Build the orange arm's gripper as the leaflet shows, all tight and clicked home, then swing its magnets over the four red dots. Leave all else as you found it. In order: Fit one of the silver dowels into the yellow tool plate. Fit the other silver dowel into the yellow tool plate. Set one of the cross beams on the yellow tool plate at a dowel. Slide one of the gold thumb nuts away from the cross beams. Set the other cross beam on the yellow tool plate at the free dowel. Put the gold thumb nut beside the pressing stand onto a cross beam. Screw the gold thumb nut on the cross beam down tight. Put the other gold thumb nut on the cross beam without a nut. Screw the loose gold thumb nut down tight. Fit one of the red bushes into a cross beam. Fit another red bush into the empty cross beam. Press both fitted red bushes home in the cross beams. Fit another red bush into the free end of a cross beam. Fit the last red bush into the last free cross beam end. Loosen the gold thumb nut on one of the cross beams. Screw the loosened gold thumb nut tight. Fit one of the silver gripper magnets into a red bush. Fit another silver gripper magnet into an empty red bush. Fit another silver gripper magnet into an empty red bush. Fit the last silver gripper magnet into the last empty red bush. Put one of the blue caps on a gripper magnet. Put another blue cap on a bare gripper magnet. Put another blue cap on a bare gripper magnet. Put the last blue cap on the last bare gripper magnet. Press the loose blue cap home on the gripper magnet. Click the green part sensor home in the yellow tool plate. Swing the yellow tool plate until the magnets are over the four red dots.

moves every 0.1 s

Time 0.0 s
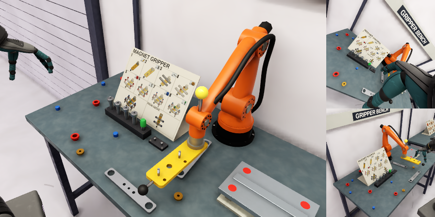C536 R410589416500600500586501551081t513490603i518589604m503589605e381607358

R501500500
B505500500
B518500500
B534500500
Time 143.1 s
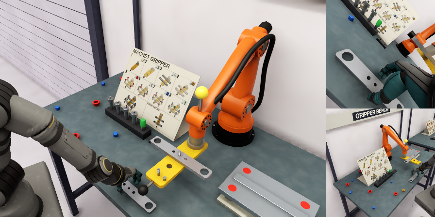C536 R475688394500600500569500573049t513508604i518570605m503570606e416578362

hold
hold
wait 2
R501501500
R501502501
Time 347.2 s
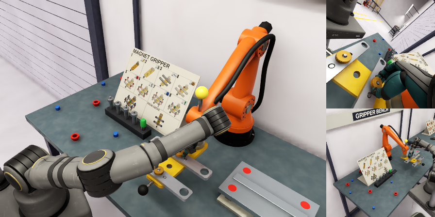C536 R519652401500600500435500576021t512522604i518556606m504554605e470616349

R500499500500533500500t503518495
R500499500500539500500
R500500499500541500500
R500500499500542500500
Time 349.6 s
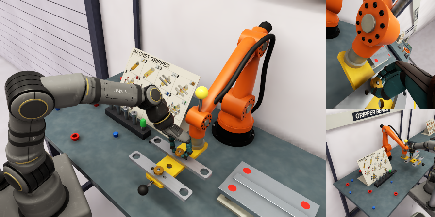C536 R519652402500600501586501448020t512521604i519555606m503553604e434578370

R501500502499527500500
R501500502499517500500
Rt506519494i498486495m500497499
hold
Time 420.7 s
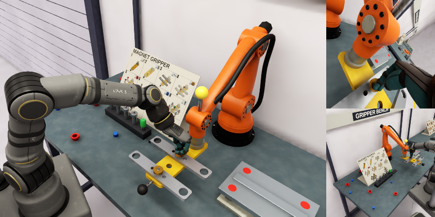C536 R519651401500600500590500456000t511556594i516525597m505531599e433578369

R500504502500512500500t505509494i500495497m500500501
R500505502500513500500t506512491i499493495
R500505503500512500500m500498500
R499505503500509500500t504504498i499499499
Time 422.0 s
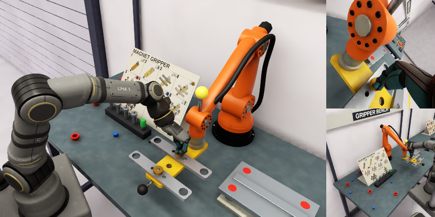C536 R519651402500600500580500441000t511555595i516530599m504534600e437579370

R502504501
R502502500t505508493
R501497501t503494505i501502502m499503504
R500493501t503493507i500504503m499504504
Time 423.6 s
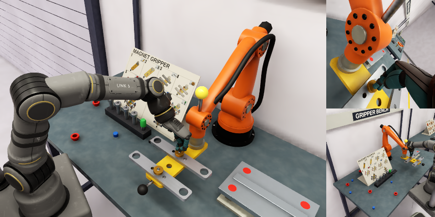C536 R519648402500600500580500441000t512558594i516528600m504534601e436579370

R500500500500491500500t499468510i501528507m499524505
R500499501500484500500t500456510i501536506m499534505
R500499500500479500500t499457511i501541506m499532506
R500499500500473500500t500457512i501539508m499532508
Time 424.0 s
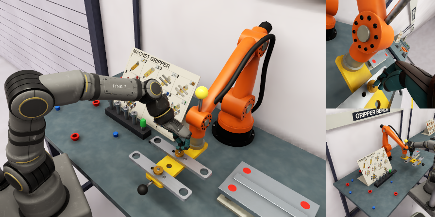C536 R519647402500600500588500453000t512556591i517538600m504534595e431577371

R500500500500470501500t499460513i501529505m499532510
R501500500500468501500i501527505
R501499500501467500500m499529511
R501499499501467500500m499530512
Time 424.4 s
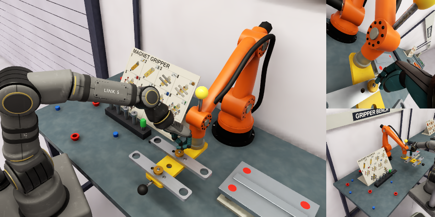C536 R519648402499600500599501487000t512556591i518541600m504534593e425576372

R501498499500468499500i501527505m499528511
R502499499500471500500i500527505m499529512
R502499499500476499500i500524505e501501497
R502499500500482500500t499461513i500522503
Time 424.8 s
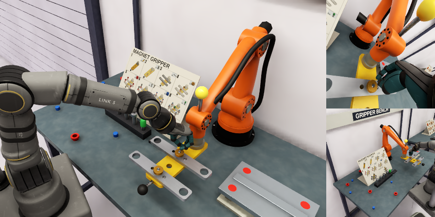C536 R519647402499600500598501521009t513534601i518561605m503551601e423575372

R501499500500487500500t500475503m500517504
Ri500503500
hold
hold
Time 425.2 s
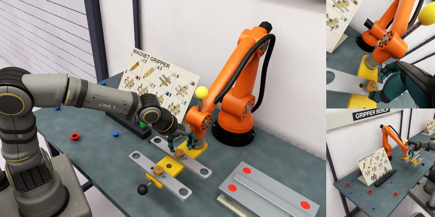C536 R519647402499600500595501532044t512511604i518568605m503568605e424576370

Rt500499500m500501500
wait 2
R500501500
R500503500
R500507500
R500510500
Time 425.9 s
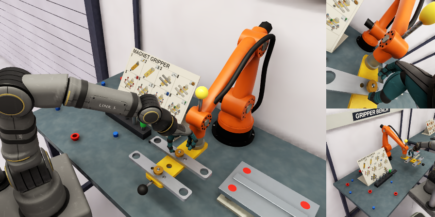C536 R519647402499600500595501532046t512510604i518568605m503569605e424576370

R500511500
R500511499
R500509499
R500507499
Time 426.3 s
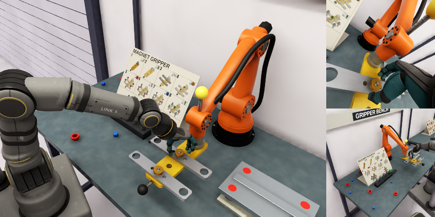C536 R519651402499600500595501532046t512510604i518568605m503569605e426576368

R500505500
hold
hold
hold
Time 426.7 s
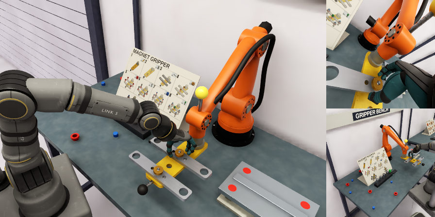C536 R518653402499600500595501532046t512510604i518568605m503569605e426576368

hold
Rt500506500i500495500m500495500
hold
Ri500495500m500495500
Rt500504500i500495500m500495500
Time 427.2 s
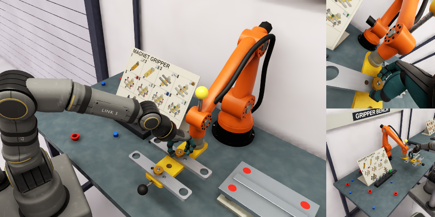C536 R518653402499600500595501532037t513515604i518564606m503564605e426576368

Rt500504500i500494500m500495500
Ri500494500m500495500
Rt500504500i500494500m500495500
Rt500504500i500494500m500495500
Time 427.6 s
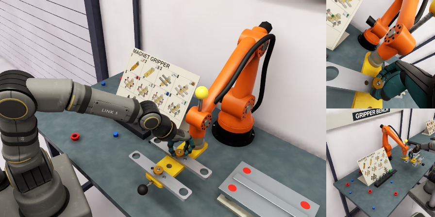C536 R518652402500600500595500532027t513518604i518558606m503558605e426576368

Rt500504500i500494500m500495500
Rt500504500i499493500m500494500
Rt500505500i499493499m500494499
Rt500505500i499492499m500493499
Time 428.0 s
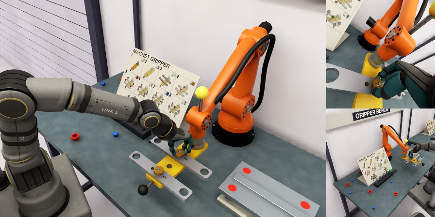C536 R519652402500600500595500532020t513521605i518553606m503555606e426576368

Rt500506500i499492499m500493499
Rt500506499i499498499m500493499
Rt500508499m500492499
Rt500505499i500495499m500496499
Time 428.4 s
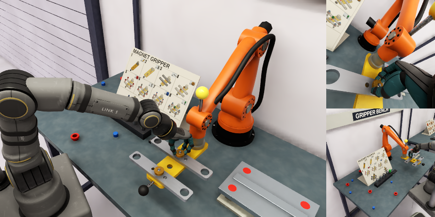C536 R519652403500600500595500532018t512523605i518552606m503554607e426576368

Rt502516496i499487497m501492497
Rt503526490i498480493m501488494
Rt505533485i498476489m501485493
hold
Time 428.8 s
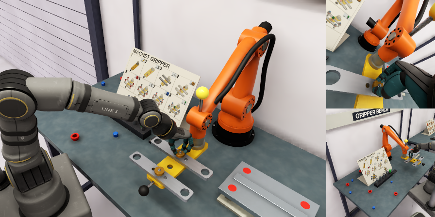C536 R519652403500600500595500532014t511525604i515550606m504554606e426576368

hold
hold
R500505496500503500500
R501505496500506500500
R501505496500511500500
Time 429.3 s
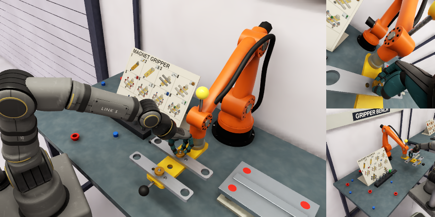C536 R519652403500600500595500530014t511525604i518549606m504554607e426576369

R501505496500514500500
R501505496499514500500
R500505495499511501500t506532486
R500505495499507501500
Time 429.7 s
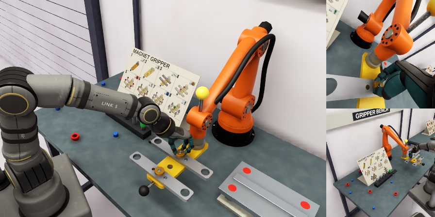C536 R519652403500600500599500516013t508524604i518547605m504554607e425576371

hold
hold
Ri498479490
hold
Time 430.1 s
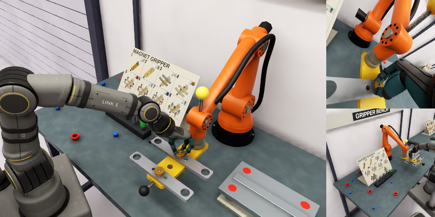C536 R519652403500600500599500514013t506525604i518546605m504554607e425576371

hold
Rt510529488i497484492m500487494
Rt508508498i501509503m500492497
Rt504482504i503532509m500500497
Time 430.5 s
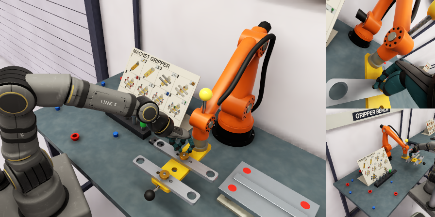C536 R519652403501600500599499514000t510545597i516531598m505559607e425576371

Rt503466508i502535507m499508498
R499500495500501500500t503471505m499510499
Ri499515500m499505500
Rm499501500
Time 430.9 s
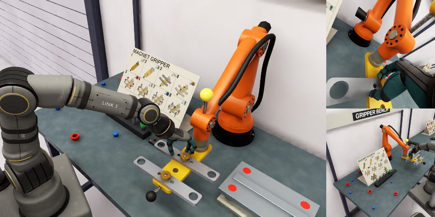C536 R519653402500600500599500514040t513514605i518565605m504569605e425576371

hold
hold
hold
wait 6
R501501499500498501500
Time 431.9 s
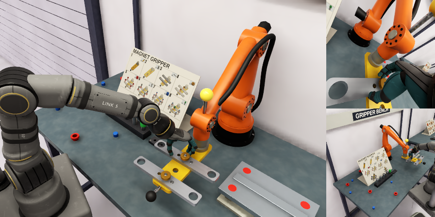C536 R519653402500600500599500513045t513511604i518568605m504569605e425576371

R502501500500495501500
R502501500500493500500
R502500501500493500500
hold
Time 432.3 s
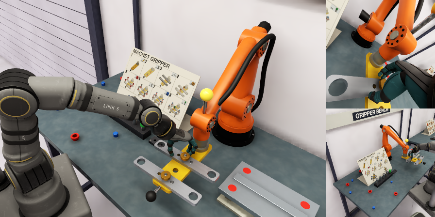C536 R519653402500600500598500520044t513511604i518568605m504568605e426576370

hold
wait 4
R501501500
hold
hold
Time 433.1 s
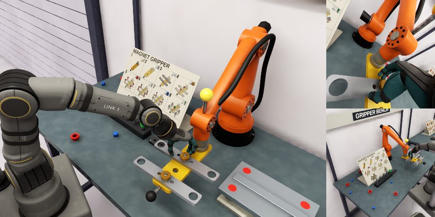C536 R519653402500600500598500521044t513511604i518568605m504568605e427576369

hold
Rt500503500i500497500m500497500
Rt500509500i500492500m500492500
Rt500503500i500496500m500496500
Rt501510498i500494499m500497499
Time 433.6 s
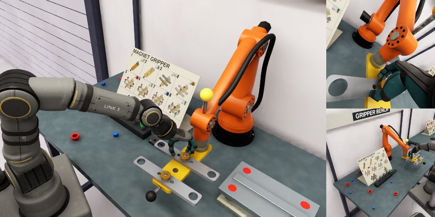C536 R519653403500600500598500521034t513516604i518562605m504563605e427576369

Rt500501500i500499500m500498500
Rt500503500i500496500m500495500
Rt499501501
Rt500503500i500496500m499495500
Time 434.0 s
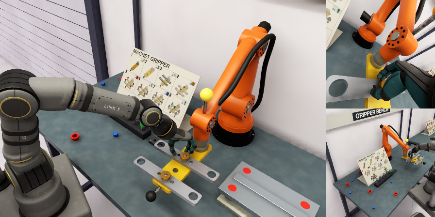C536 R520653403500600500598500522028t513519604i518559605m504561605e427576369

Rt500501500i500499500m499499500
Rt501515496i500490498m499494498
Rt503528489i499483494m500489496
Rt503531487i499480493m500487496
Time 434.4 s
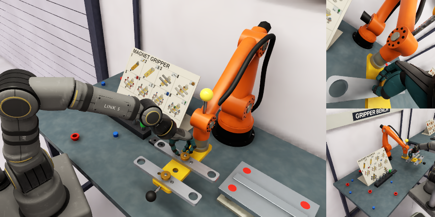C536 R520653403500600500598500522009t514532601i517550603m504557604e427576369

Rt502518492i500488495
Rt499481507i501510504m499502502
hold
Rm499507503
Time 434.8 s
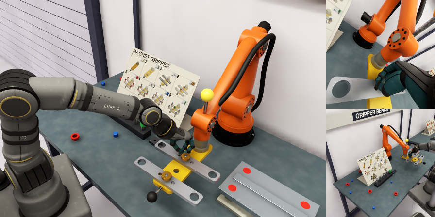C536 R519653403500600500598500522006t513533602i518551604m504552603e427576369

Rm499507503
Rm499507503
hold
Rm499506502
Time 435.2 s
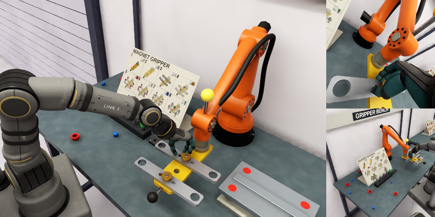C536 R519653403500600500598500522020t513523604i518556606m504556606e427576369

Rm499504501
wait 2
R501500499500502500500
R501500499500506500500m499503500
R501499499500510500500
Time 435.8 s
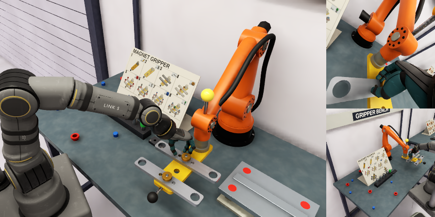C536 R519653403500600500598500520021t513522604i518556606m503557606e427576369

R501499499500513500500
R501499498500513500500
R501499497500512500500m500499500
Rm500498500
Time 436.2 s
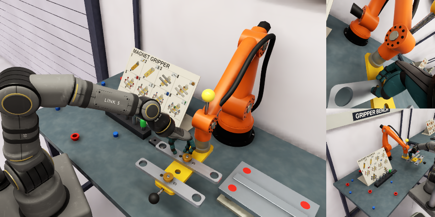C536 R519653403500600500600500505022t513522604i518556606m504559606e426576371

R501500497m500497500
hold
hold
hold
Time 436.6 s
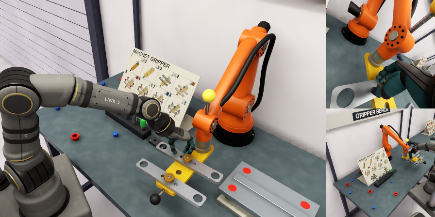C536 R519653403500600500600500503021t513522604i518556606m504556606e426576371

hold
hold
hold
R501501498500503500500
R501501499500506500500
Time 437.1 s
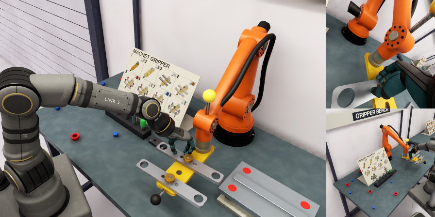C536 R519653403500600500600500503021t513522604i518556606m504556606e426576371

R501501499500511500500
R501501499501514500500
R500501498501514500500
R500501497500512500500
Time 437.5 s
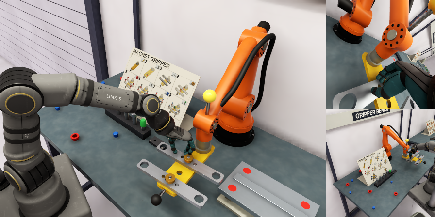C536 R520653403500600500600500492021t513522604i518556606m504557606e427576372

R500501497
R500503497500504501500m499500500
hold
hold
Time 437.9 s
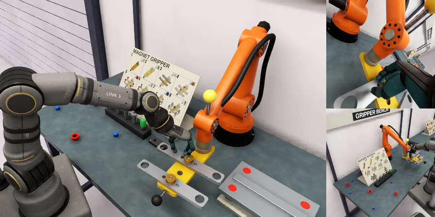C536 R520652403501600500599499484020t513522604i518556606m504555605e427576372

hold
hold
hold
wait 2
R500504499501503502500
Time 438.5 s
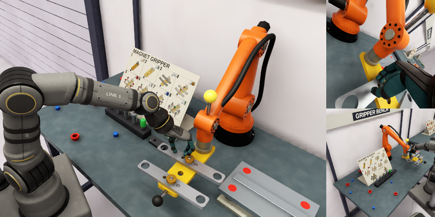C536 R520652403501600500599499484020t513522604i518556606m504555605e427576372

R500504500501506502500
R500504500501511502500
R501504499500513501500
R501504499500513501500
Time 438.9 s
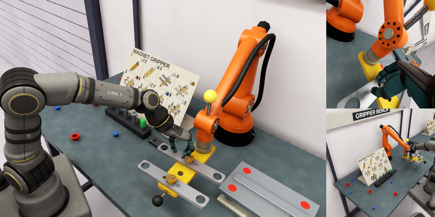C536 R519652403501600500597499477021t513522604i518556606m504556605e429577372

R501504499500511501500e511503494
hold
R500504498501504502500
R500504498
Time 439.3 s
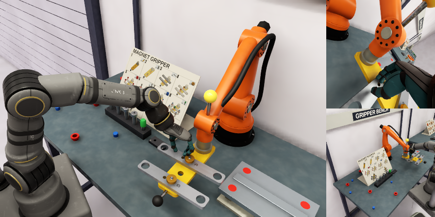C536 R520652403501600499594499466020t513522604i518556606m504555604e431577371

hold
hold
R500505498501503501500
R500505498501506501500
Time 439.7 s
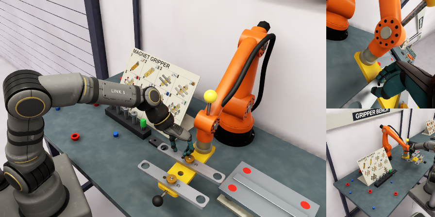C536 R520652403501600500593499464020t513522604i518556606m504555604e431577370

R501505498501511501500
R501505499501514501500
R501505500501513501500
R500505501501511501500m500502502
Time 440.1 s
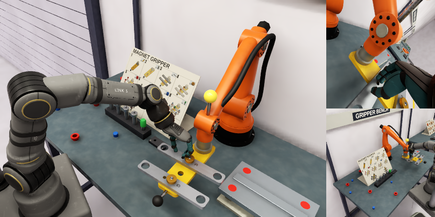C536 R520652402501600500588499452020t513522604i518556606m503555604e434578370

hold
hold
hold
hold
R501502500
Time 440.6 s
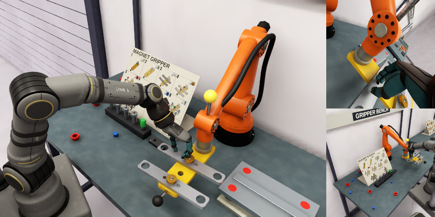C536 R520652403501600500585499448020t513522604i518556606m503555605e435579370

R501498500
R502492500
R502486501
R502482501500500501500
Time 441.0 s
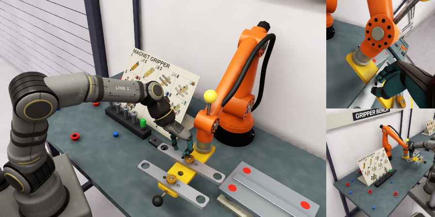C536 R520649403500600500585500448021t513522604i518556606m503556606e434578370

R501480501
R500482499
R501485499
R500489499
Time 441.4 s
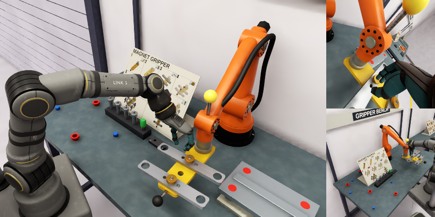C536 R520643402500600500585500448021t513522604i518556606m503556606e433578371

R501492501
hold
hold
hold
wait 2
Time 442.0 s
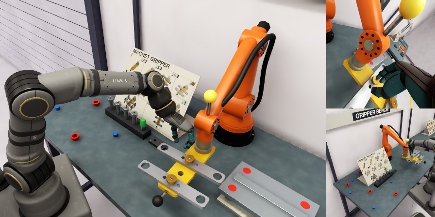C536 R520642403500600500585500448021t513522604i518556606m503556606e432578371

R501500499500497500500t500495500i500505500m500505500
R502501498500493500500t500489500i500511500m500511500
R503501497500488500500t500488500i500512500m500512500
R504502495500484500500
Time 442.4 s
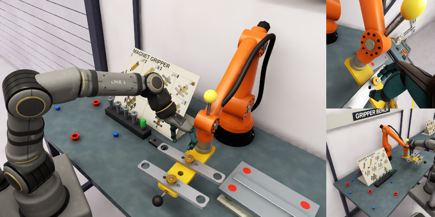C536 R521642402500600500589500455041t513513605i518566606m503567606e431577371

R506502495500481500500
R507503494500478500500
R508503494501477500500
R507504494501476500500e494498499
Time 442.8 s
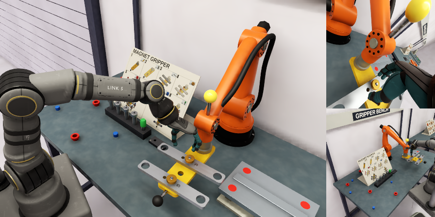C536 R522643401499600500597500476046t513510604i518568606m503569606e428577370

R507504494500476500500
R507503494500476500500
R507503493500476500500
R507503493500476500500
